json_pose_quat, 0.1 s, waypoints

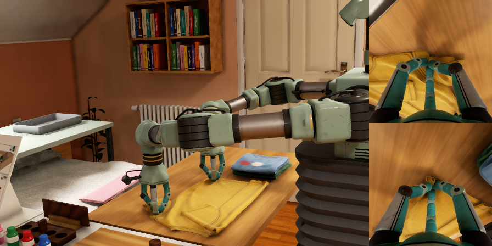R 584 -128 16, 0 -1 -100, -100 0 0, 4, tips 0 -5 144, 9 8 146, -9 8 146. L 620 208 16, 0 0 -100, 100 0 0, 3, tips 0 3 143, 10 -8 147, -10 -8 147. Base. Camera -106 1273 558, 48 -85 -21, -87 -49 -5
{"right": {"position": [0.584, -0.128, 0.016], "rotation": [0.001, 0.707, -0.707, 0.003], "gripper": 0.004, "thumb": [0.000, -0.005, 0.144], "index": [0.009, 0.008, 0.146], "middle": [-0.009, 0.008, 0.146]}, "left": {"position": [0.620, 0.208, 0.016], "rotation": [0.001, 0.708, 0.706, 0.002], "gripper": 0.003, "thumb": [0.000, 0.003, 0.143], "index": [0.010, -0.008, 0.147], "middle": [-0.010, -0.008, 0.147]}, "base": [0.000, 0.000, 0.000]}

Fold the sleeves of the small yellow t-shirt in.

{"right": {"position": [0.582, -0.128, 0.020], "rotation": [0.002, 0.707, -0.707, 0.002], "gripper": 0.001, "thumb": [0.000, 0.002, 0.139], "index": [0.011, 0.006, 0.147], "middle": [-0.011, 0.006, 0.147]}, "left": {"position": [0.618, 0.209, 0.022], "rotation": [0.001, 0.708, 0.706, 0.003], "gripper": 0.001, "thumb": [0.000, -0.003, 0.140], "index": [0.010, -0.006, 0.147], "middle": [-0.010, -0.006, 0.147]}, "base": [0.000, 0.000, 0.001]}
